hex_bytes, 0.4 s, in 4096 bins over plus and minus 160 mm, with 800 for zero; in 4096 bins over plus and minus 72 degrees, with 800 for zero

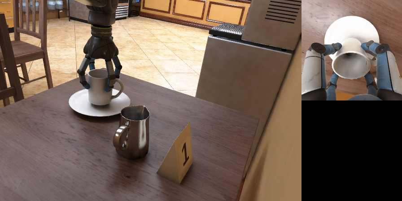R -126 326 714, 0 100 0, 63 0 -78, 71, tips 0 -44 146, 43 -1 146, 0 43 146, -44 -1 146. Camera 411, 5 46 88, 99 -11 0

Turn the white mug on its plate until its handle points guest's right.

8067FE801805800D14A0B800800800800800800800800800800800800
